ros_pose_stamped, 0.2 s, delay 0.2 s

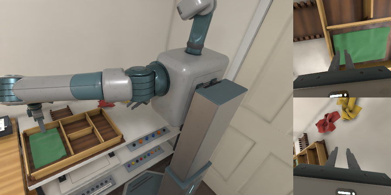R 494 -28 79, 47 33 -82, -43 -72 -54, 34. L 580 556 60, -4 0 -100, -100 1 4, 18. Base. Camera -319 550 855, 62 -56 -56, -60 -79 12
right_pose: {position: {x: 0.4943, y: -0.0283, z: 0.0790}, orientation: {x: -0.909, y: 0.287, z: -0.184, w: 0.239}}
right_gripper: {position: 0.0342}
left_pose: {position: {x: 0.5805, y: 0.5558, z: 0.0601}, orientation: {x: 0.703, y: -0.711, z: -0.014, w: 0.014}}
left_gripper: {position: 0.0178}
base: {forward: 0.0000, left: 0.0000, turn_left: 0.000}

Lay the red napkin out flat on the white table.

right_pose: {position: {x: 0.4942, y: -0.0283, z: 0.0791}, orientation: {x: -0.909, y: 0.287, z: -0.184, w: 0.239}}
left_pose: {position: {x: 0.5376, y: 0.5610, z: 0.0897}, orientation: {x: 0.703, y: -0.711, z: 0.017, w: -0.015}}
left_gripper: {position: 0.0258}
base: {forward: 0.0000, left: 0.0001, turn_left: 0.000}
